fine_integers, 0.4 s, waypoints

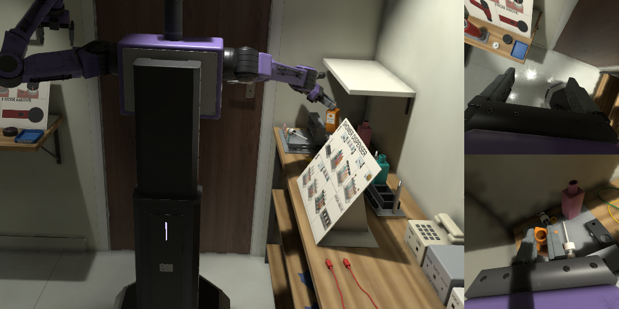R 517 -679 163, -15 -83 -54, -97 22 -8, 22. L 258 449 450, 41 14 -90, 20 -98 -7, 94. Base. Camera -1540 -154 828, 91 -4 -41, -2 -100 5
51686,-67920,16347,13705,-18046,8452,2230,25819,44919,44974,-29495,-2687,-6582,9400,0,0,0

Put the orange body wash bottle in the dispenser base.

35733,-65834,22292,11983,-19310,8308,0,25731,44934,44992,-29499,-2690,-6597,9400,2,-1,0
